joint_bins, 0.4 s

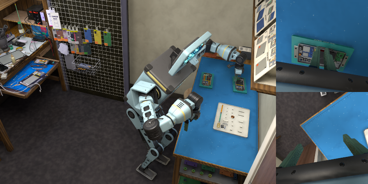R joints 130 51 -77 124 -71 104 -104, 389 -212 1057, 0 0 -100, 0 100 0, 110. L joints 79 95 -54 97 93 -86 27, 384 596 918, 1 -1 -100, -41 91 -1, 11. Torso joints 395. Base. Camera 850 -1358 2329, -47 60 -65, 79 61 0

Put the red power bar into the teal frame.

128 128 128 128 128 128 128 255 121 130 121 111 131 141 109 20 128 128 128 128
